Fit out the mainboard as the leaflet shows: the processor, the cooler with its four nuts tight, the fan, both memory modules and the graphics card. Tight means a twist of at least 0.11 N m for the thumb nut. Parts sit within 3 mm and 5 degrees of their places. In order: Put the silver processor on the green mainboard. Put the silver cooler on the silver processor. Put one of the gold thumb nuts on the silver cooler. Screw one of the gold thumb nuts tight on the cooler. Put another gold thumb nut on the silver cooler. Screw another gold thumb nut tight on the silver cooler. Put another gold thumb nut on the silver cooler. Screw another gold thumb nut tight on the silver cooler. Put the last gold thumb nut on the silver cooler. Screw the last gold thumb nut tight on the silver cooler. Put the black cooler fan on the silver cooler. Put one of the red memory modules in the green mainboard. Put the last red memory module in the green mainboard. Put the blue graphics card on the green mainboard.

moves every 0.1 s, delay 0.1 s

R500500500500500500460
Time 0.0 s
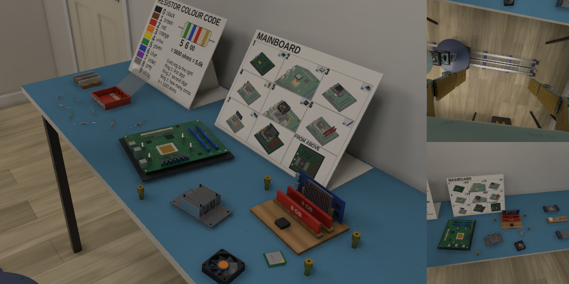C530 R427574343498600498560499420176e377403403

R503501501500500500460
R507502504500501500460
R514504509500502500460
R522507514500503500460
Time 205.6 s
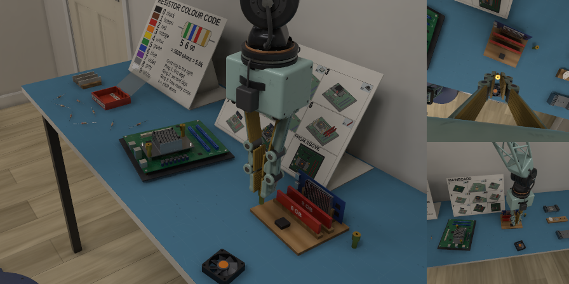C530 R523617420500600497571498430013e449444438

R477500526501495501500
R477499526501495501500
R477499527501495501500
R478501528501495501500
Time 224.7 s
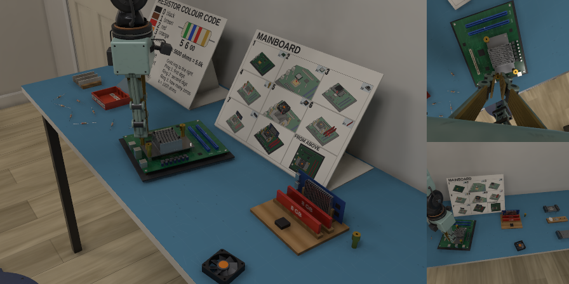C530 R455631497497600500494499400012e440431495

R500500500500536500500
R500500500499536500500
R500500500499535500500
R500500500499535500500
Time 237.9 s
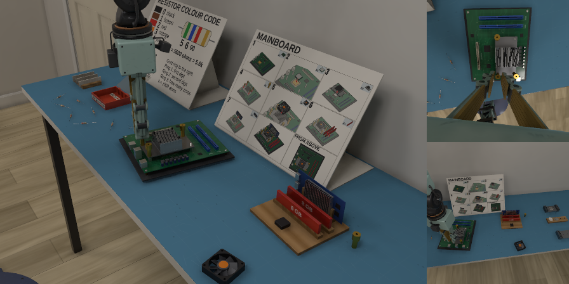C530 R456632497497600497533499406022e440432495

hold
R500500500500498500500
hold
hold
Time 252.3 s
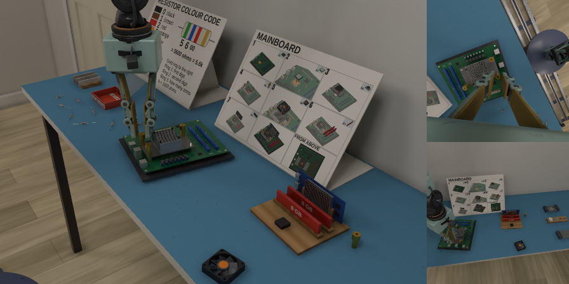C530 R455632499499600503400499498022e440432495

R500500500500464500500
R500500500500464500500
R500500500501464500500
R500500500501464500500
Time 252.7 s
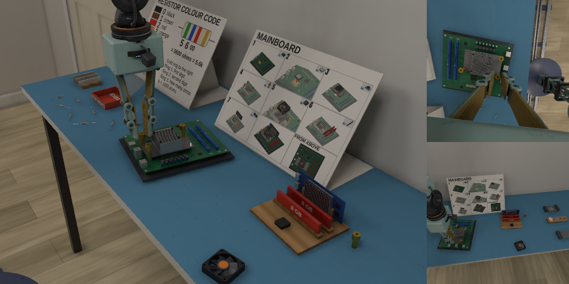C530 R455632498498600502415499448022e440432495

R500500500500465501500
R500500500500464501500
R501500500501464500500
R500500500501464500500
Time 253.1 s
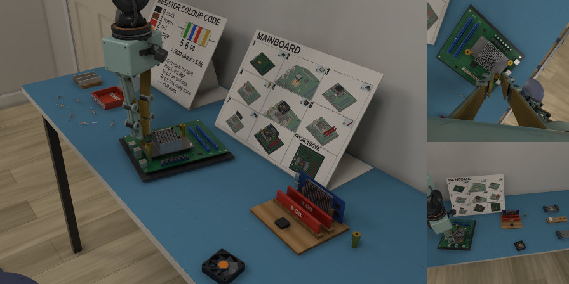C530 R455632498497600500452499412022e440432495

R500500500501464500500
R500500501500464500500
R500499500500464500500
R500499500500464500500
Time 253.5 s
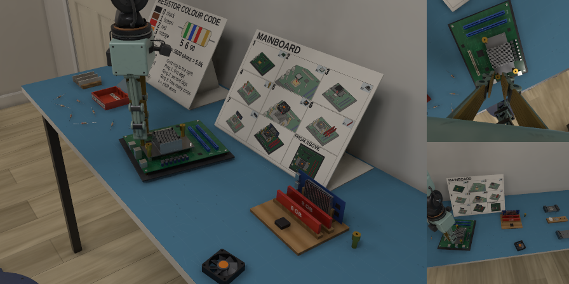C530 R455632497497600499503499400022e440432495

R501500500501466501500
R501500500501476501500
hold
hold
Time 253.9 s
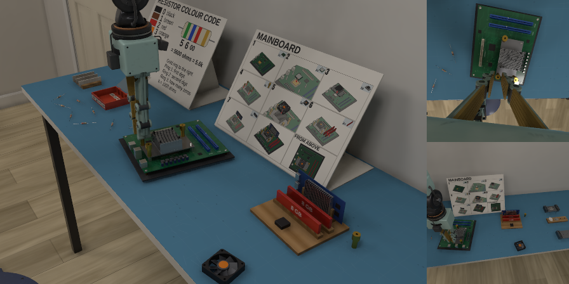C530 R456632497497600498547499412022e440432495

R499500500
hold
R500500500500500500500
R500500500
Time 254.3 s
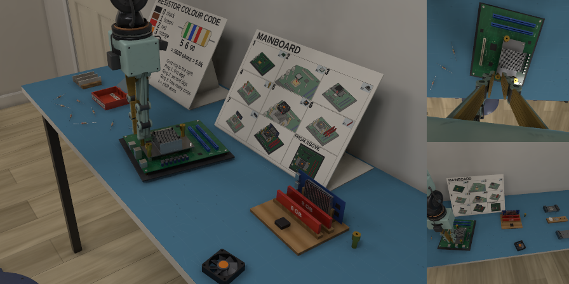C530 R456632497497600498549500413022e440432495

hold
hold
R500500500500500500478
hold
hold
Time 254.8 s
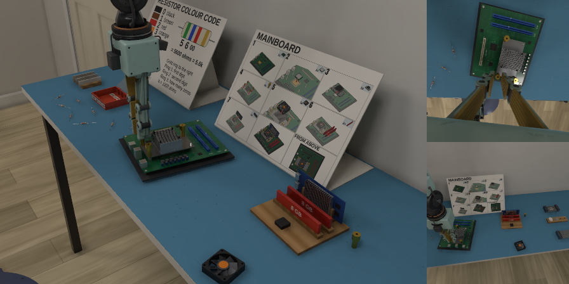C530 R456632497497600498549500413022e440432495

hold
hold
hold
hold
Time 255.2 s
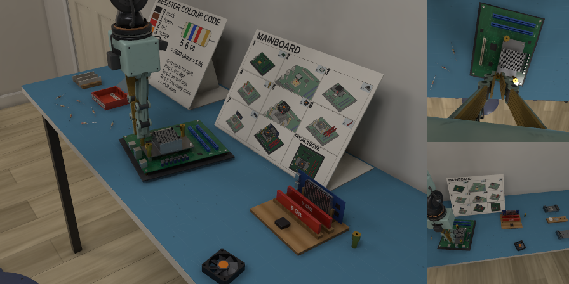C530 R456632497497600498549500413012e440432495

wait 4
R500500500500506500500
R500500500500519500500
R500500500500531500500
R500500500500535500500
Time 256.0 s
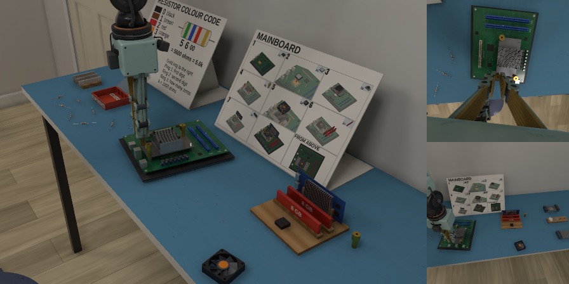C530 R456632497497600499532500405012e440432495

R500500500500536500500
R500500500499536500500
R500500500499536500500
R500500501499536500500
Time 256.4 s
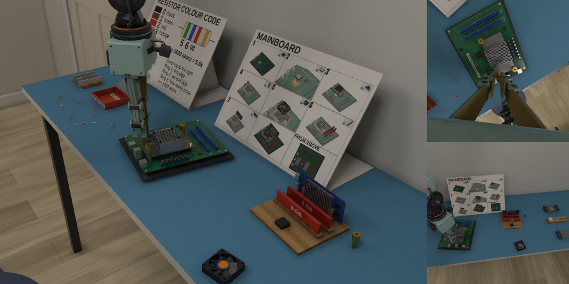C530 R455632497497600500480500402012e440432494

R500500501499536500500
R501500500499535500500
R501500500500536500500
R501500500500536500500
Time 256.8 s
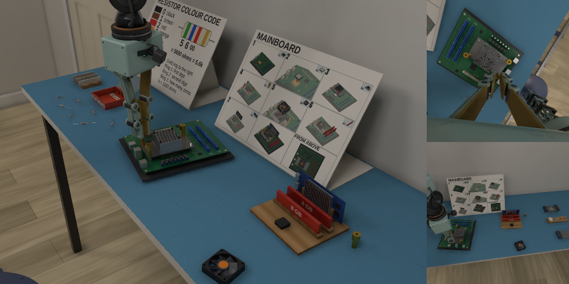C530 R455632498497600502434499425012e440432495

R500500500500536500500
R500500500499536500500
R500500500499536500500
R500500500499535500500
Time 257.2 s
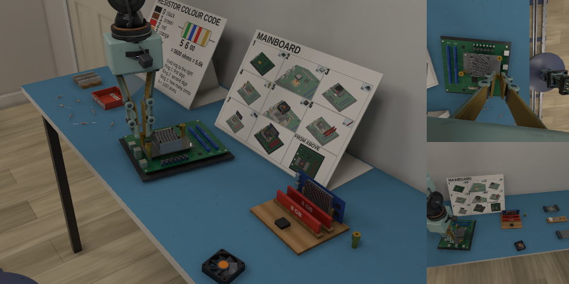C530 R455632498498600503405499469012e440432494

R500500500499536500500
R500500500499536500500
R500499500500536500500
R500499500500536500500
